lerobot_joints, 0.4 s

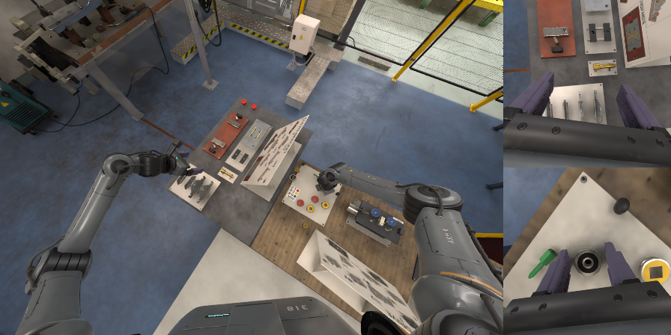R joints 51 44 -102 70 -47 -33 11, 419 -426 17, 8 -33 -94, -97 -24 0, 52. L joints 24 45 -27 99 -66 -25 -127, 524 229 249, 37 -41 -83, -77 -64 -3, 94. Torso joints 681. Camera 216 -4 930, 36 -3 -93, -8 -100 0
{"right_j1.pos": 51.3, "right_j2.pos": 44.4, "right_j3.pos": -102.2, "right_j4.pos": 70.3, "right_j5.pos": -47.4, "right_j6.pos": -32.6, "right_j7.pos": 11.2, "right_grip.pos": 55, "left_j1.pos": 23.7, "left_j2.pos": 44.8, "left_j3.pos": -27.4, "left_j4.pos": 98.9, "left_j5.pos": -65.7, "left_j6.pos": -25.1, "left_j7.pos": -127.3, "left_grip.pos": 100, "t1.pos": 681.3}

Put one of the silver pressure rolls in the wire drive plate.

{"right_j1.pos": 51.3, "right_j2.pos": 44.4, "right_j3.pos": -102.2, "right_j4.pos": 70.3, "right_j5.pos": -47.4, "right_j6.pos": -32.6, "right_j7.pos": 11.3, "right_grip.pos": 0, "left_j1.pos": 23.7, "left_j2.pos": 44.8, "left_j3.pos": -27.4, "left_j4.pos": 98.9, "left_j5.pos": -65.7, "left_j6.pos": -25.1, "left_j7.pos": -127.3, "left_grip.pos": 100, "t1.pos": 681.3}
